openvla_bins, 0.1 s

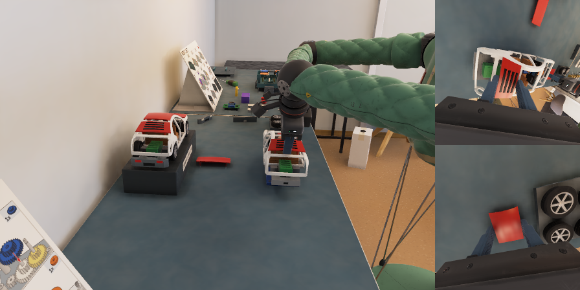R 258 -45 1349, -1 93 38, 11 -38 92, 56. L 180 -6 951, 3 64 77, 9 -77 63, 38. Camera 1336, 1 -93 -38

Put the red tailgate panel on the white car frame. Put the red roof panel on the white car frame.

128 128 128 128 128 128 116 129 129 128 128 128 128 73
